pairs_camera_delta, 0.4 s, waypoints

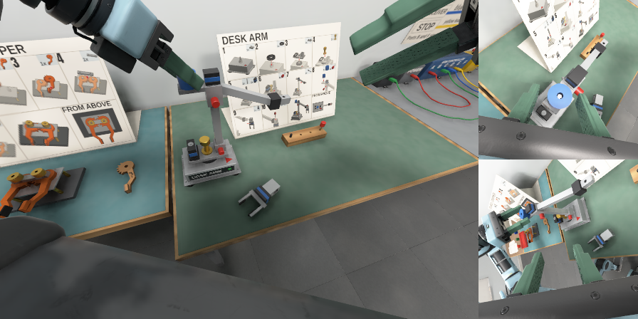R 147 -115 180, -72 23 66, 69 29 66, 46. L -97 -147 279, 43 12 89, 72 55 -42, 56. Base. Head 11 52. Camera 398, 0 -62 -79

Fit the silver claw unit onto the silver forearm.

R: position x=+0 y=+0 z=+0 | L: position x=-4 y=-1 z=-8 rotation rx=-0.1 ry=-0.8 rz=+0.3 grip=+1 | base forward=+0 left=+0 turn_left=+0.0 | head pan=-0.1 tilt=+0.0
